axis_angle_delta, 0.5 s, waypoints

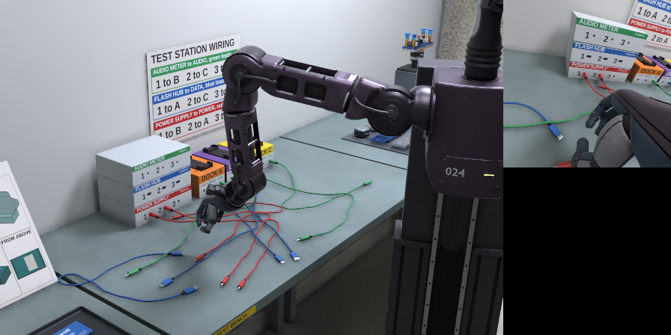R 12 -595 926, 25 -36 -90, -82 -57 1, 8, tips 15 25 91, 15 54 92, 6 36 62, -8 33 55, -18 33 50. Base. Camera 1336 -141 1642, -90 -22 -37, -24 97 1

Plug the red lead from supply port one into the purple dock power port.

position: -1.1 1.0 -0.4; rotation: -0.01 -0.02 1.00 22.0; gripper: 0.8; thumb: 0.0 0.0 0.0; index: 0.0 0.0 0.0; middle: 0.0 0.0 0.0; little: 0.0 0.0 0.0
base: 0.0 0.0 0.0
